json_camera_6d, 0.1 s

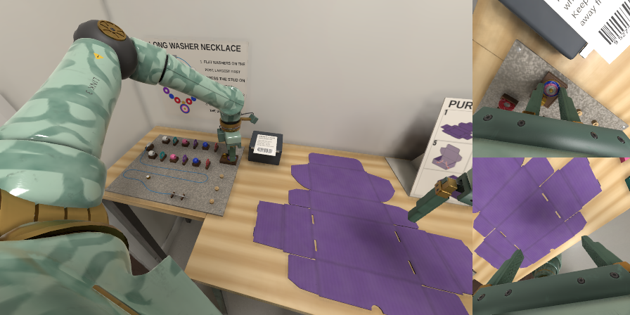R 366 126 275, 0 74 67, 79 41 -46, 110. L -18 -9 642, 0 74 67, 20 66 -73, 28. Base. Head 38 42. Camera 453, 0 -74 -67
{"right": {"position": [0.366, 0.126, 0.275], "rotation": [0.617, -0.527, 0.585, 0.787, 0.413, -0.458], "gripper": 0.110}, "left": {"position": [-0.018, -0.009, 0.642], "rotation": [0.979, -0.138, 0.148, 0.203, 0.656, -0.727], "gripper": 0.028}, "base": [0.000, 0.000, 0.000], "head": [0.665, 0.734]}

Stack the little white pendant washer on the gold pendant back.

{"right": {"position": [0.366, 0.126, 0.275], "rotation": [0.617, -0.527, 0.585, 0.787, 0.413, -0.458], "gripper": 0.110}, "left": {"position": [-0.018, -0.009, 0.642], "rotation": [0.979, -0.138, 0.148, 0.202, 0.657, -0.726], "gripper": 0.030}, "base": [0.000, 0.000, 0.000], "head": [0.664, 0.734]}
